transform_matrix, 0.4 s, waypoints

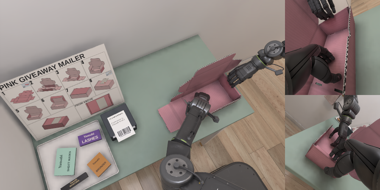R 529 -86 852, 1 14 -99, -3 99 14, 28, tips 13 18 104, 18 62 106, 4 57 101, -11 61 102, -23 62 92. L 517 89 795, -3 -3 -100, -62 79 0, 41, tips 12 -14 104, 18 -68 105, 3 -69 105, -10 -69 102, -24 -71 91. Base. Camera 296 489 1738, 38 -17 -91, -43 -90 0
right matrix: -1.000 -0.026 0.010 0.529 -0.024 0.990 0.139 -0.086 -0.014 0.139 -0.990 0.852; gripper: 0.028; thumb: 0.013 0.018 0.104; index: 0.018 0.062 0.106; middle: 0.004 0.057 0.101; ring: -0.011 0.061 0.102; little: -0.023 0.062 0.092
left matrix: -0.786 -0.618 -0.029 0.517 -0.618 0.786 -0.026 0.089 0.039 -0.002 -0.999 0.795; gripper: 0.041; thumb: 0.012 -0.014 0.104; index: 0.018 -0.068 0.105; middle: 0.003 -0.069 0.105; ring: -0.010 -0.069 0.102; little: -0.024 -0.071 0.091
base: 0.000 0.000 0.000

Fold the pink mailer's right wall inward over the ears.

right matrix: -1.000 -0.025 -0.004 0.529 -0.025 0.993 0.114 -0.086 0.001 0.114 -0.993 0.862; gripper: 0.051; thumb: 0.013 0.010 0.104; index: 0.018 0.068 0.106; middle: 0.004 0.080 0.109; ring: -0.011 0.069 0.102; little: -0.023 0.070 0.092
left matrix: -0.782 -0.622 -0.039 0.517 -0.621 0.783 -0.029 0.089 0.049 0.001 -0.999 0.815; gripper: 0.066; thumb: 0.012 0.002 0.105; index: 0.018 -0.080 0.106; middle: 0.004 -0.080 0.106; ring: -0.010 -0.081 0.102; little: -0.023 -0.080 0.089
